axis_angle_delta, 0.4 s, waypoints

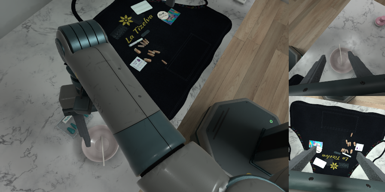R 662 81 247, 0 0 -100, 0 100 0, 128. L 597 552 130, -31 31 -90, 70 71 1, 70. Camera 493 604 635, 15 -38 -91, -83 -55 9

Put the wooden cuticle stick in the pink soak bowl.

right position: 0.0 0.0 0.0; rotation: 0.68 -0.73 -0.03 0.1
left position: -0.8 -0.4 2.4; rotation: -0.09 0.84 0.54 0.4
